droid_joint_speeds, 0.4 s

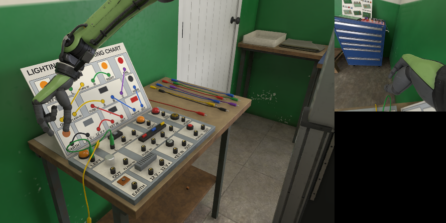R joints -48 87 55 34 122, 343 -667 981, 17 34 -93, 88 -48 -1, 10, tips 15 29 124, 15 65 125, 6 44 74, -10 40 66. Torso joints 818. Camera 693 -146 1332, -77 -44 -47, -50 87 1

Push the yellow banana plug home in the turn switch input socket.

[0.01, -0.31, -0.45, 0.67, -0.43, 0.89, 0.000, 0.000, 0.000, 0.000, 0.000, 0.000, 0.000, 0.000, 0.000, 0.000, 0.000, 0.000, 0.000]
